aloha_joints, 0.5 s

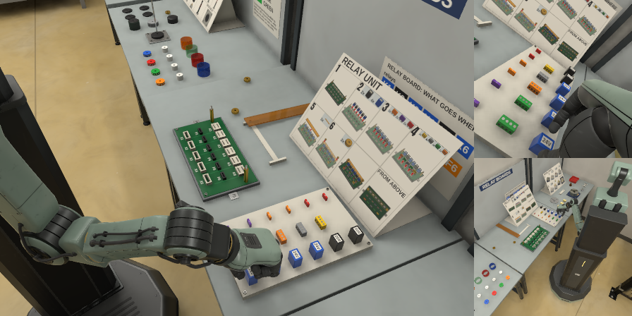R joints -35 8 113 22 -92 -33, 429 354 66, 0 -1 -100, 27 96 -1, 17, tips 19 31 149, 20 81 150, 8 53 90, -13 48 80. Torso joints 633. Base. Camera 718 96 784, -56 43 -71, 61 79 -1
[-0.606, 0.147, 1.974, 0.391, -1.601, -0.577, 0.14, 0.019, 0.031, 0.149, 0.020, 0.081, 0.150, 0.008, 0.053, 0.090, -0.013, 0.048, 0.080, 0.633, 0.000, 0.000, 0.000]

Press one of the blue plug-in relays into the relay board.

[-0.604, 0.124, 1.944, 0.395, -1.545, -0.599, 0.15, 0.020, 0.031, 0.149, 0.020, 0.081, 0.150, 0.008, 0.053, 0.090, -0.013, 0.048, 0.079, 0.633, 0.000, 0.000, 0.000]
